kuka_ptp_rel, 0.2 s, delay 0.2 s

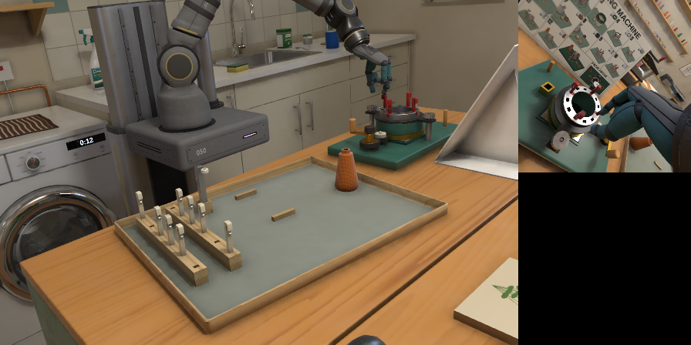R joints -61 25 -7 98 -44 45 89, 410 352 1007, 2 1 -100, 100 -8 2, 12, tips 13 22 105, 13 57 106, 6 36 62. Torso joints 589. Base. Camera 1102 -629 1264, -72 59 -36, 66 75 -9

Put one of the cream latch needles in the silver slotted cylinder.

PTP_REL {A1 0.32, A2 -2.65, A3 -2.37, A4 3.59, A5 1.02, A6 5.14, A7 7.46}
GRIP(12.4)
